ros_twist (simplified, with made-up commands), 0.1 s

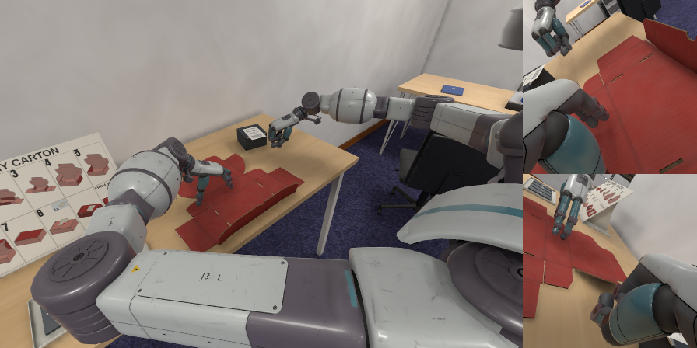R 868 -191 878, 12 25 -96, 39 88 28, 0, tips 47 78 128, 30 53 79, 7 50 80. L 787 176 854, 2 -2 -100, -8 100 -2, 119, tips 22 13 152, 30 -130 154, 5 -131 155. Base. Camera 144 453 1480, 62 -48 -62, -62 -78 -1

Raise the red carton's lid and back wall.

right_twist: {linear: {x: 0.000, y: 0.000, z: 0.000}, angular: {x: 0.00, y: 0.00, z: 0.00}}
right_gripper: {position: 0.000}
right_thumb: {thumb_x: 0.000, thumb_y: 0.000, thumb_z: 0.000}
right_index: {index_x: 0.000, index_y: 0.000, index_z: 0.000}
right_middle: {middle_x: 0.000, middle_y: 0.000, middle_z: 0.000}
left_twist: {linear: {x: -0.225, y: -0.016, z: -0.004}, angular: {x: 0.00, y: 0.00, z: 0.00}}
left_gripper: {position: 0.119}
left_thumb: {thumb_x: 0.000, thumb_y: 0.000, thumb_z: 0.000}
left_index: {index_x: 0.000, index_y: 0.000, index_z: 0.000}
left_middle: {middle_x: 0.000, middle_y: 0.000, middle_z: 0.000}
cmd_vel: {linear: {x: 0.000, y: 0.000}, angular: {z: 0.00}}
